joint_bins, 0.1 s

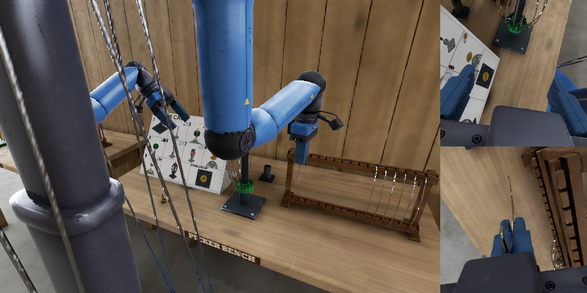R joints 22 -6 113 0 -107 -98, 370 -335 974, 0 0 -100, 97 -24 0, 6. L joints 4 -14 124 44 -104 -75, 353 83 1057, 6 -67 -74, -100 -9 0, 94. Torso joints 841. Base. Camera -331 -381 1309, 84 38 -40, 40 -92 -3

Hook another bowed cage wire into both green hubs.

123 127 130 129 127 119 0 128 128 128 128 128 128 255 128 128 128 128
